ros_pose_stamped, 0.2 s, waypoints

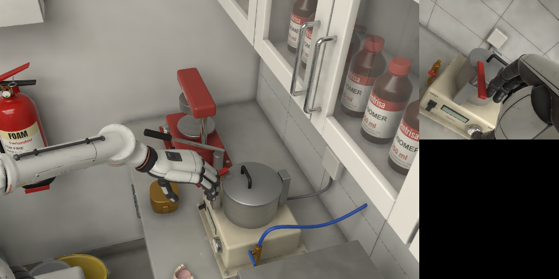R 514 201 244, 18 0 -98, 98 -1 18, 69, tips 21 21 177, 29 111 178, 6 112 178, -18 113 173, -39 116 155. Camera 326 -592 1130, 22 73 -65, 96 -29 1
pose: {position: {x: 0.5137, y: 0.2007, z: 0.2439}, orientation: {x: 0.707, y: 0.702, z: 0.063, w: 0.064}}
gripper: {position: 0.0691}
thumb: {thumb_x: 0.0210, thumb_y: 0.0213, thumb_z: 0.1765}
index: {index_x: 0.0292, index_y: 0.1113, index_z: 0.1779}
middle: {middle_x: 0.0057, middle_y: 0.1121, middle_z: 0.1775}
ring: {ring_x: -0.0176, ring_y: 0.1126, ring_z: 0.1727}
little: {little_x: -0.0390, little_y: 0.1156, little_z: 0.1549}

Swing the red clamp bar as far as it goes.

pose: {position: {x: 0.5082, y: 0.2091, z: 0.2433}, orientation: {x: 0.705, y: 0.704, z: 0.061, w: 0.062}}
gripper: {position: 0.0663}
thumb: {thumb_x: 0.0211, thumb_y: 0.0214, thumb_z: 0.1766}
index: {index_x: 0.0298, index_y: 0.1070, index_z: 0.1776}
middle: {middle_x: 0.0058, middle_y: 0.1119, middle_z: 0.1775}
ring: {ring_x: -0.0177, ring_y: 0.1124, ring_z: 0.1727}
little: {little_x: -0.0389, little_y: 0.1154, little_z: 0.1549}
